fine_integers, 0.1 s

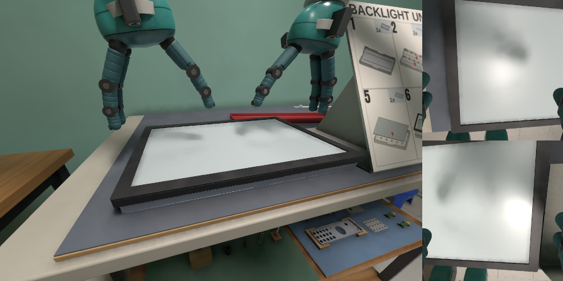R 427 -247 926, -1 13 -99, 0 -99 -13, 126, tips 0 -76 145, 12 74 147, -12 74 147. L 430 -5 927, 0 -15 -99, -1 -99 15, 126, tips 0 75 145, 12 -74 147, -12 -74 147. Base. Head -14 26. Camera 190 -23 980, 87 -22 -44, -25 -97 0
42720,-24734,92590,-30085,49,177,12610,0,-7554,14538,1152,7408,14680,-1152,7413,14680,43045,-464,92677,29938,-130,59,12610,0,7513,14545,1151,-7407,14654,-1152,-7406,14654,0,0,0,-2486,4515

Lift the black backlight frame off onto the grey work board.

42938,-25128,89537,-30360,49,147,12610,0,-7555,14542,1152,7416,14602,-1152,7420,14602,43155,-234,89827,29938,-64,64,12610,0,7514,14544,1152,-7407,14654,-1152,-7407,14654,-2,-1,0,-2483,4514
